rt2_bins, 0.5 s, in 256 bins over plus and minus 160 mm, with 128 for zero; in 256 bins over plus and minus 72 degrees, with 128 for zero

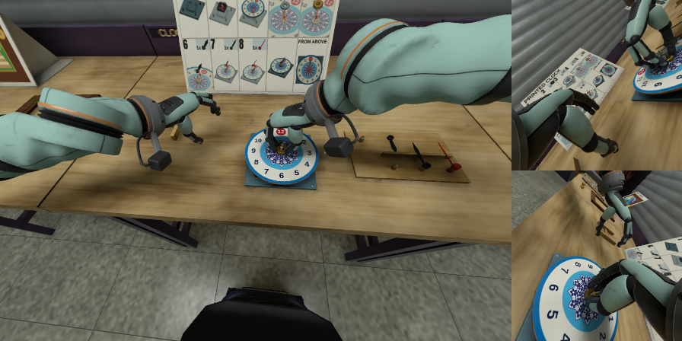R 510 -11 43, 0 -1 -100, 46 89 -1, 15, tips 13 25 104, 21 51 106, 5 55 105. L 549 154 62, 36 -19 -91, -82 41 -41, 60, tips 13 -3 104, 18 -75 105, 4 -75 105. Base. Camera 275 10 323, 53 8 -84, 10 -99 -4

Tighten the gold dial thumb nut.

0 127 129 128 128 128 46 254 128 128 128 128 128 128 128 128 128 128 128 128 128 128 128 66 128 128 128 128 128 128 128 128 128 128 128 128
